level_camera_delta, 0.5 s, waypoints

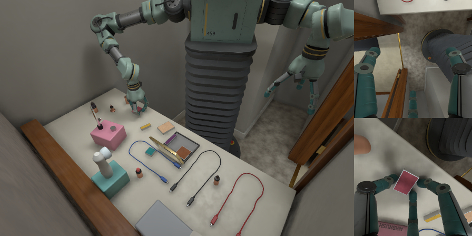R -229 636 746, 0 100 0, 82 0 -58, 39, tips 0 -45 147, 17 9 147, -17 10 146. L 395 392 515, 0 100 0, -97 0 22, 142, tips 0 82 147, 71 -41 147, -71 -41 147. Base. Camera 652, -2 68 73, 100 3 0

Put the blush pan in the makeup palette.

R500500500500500500497t500504500i501501500m500500500 L500500500500500500500 B500500500
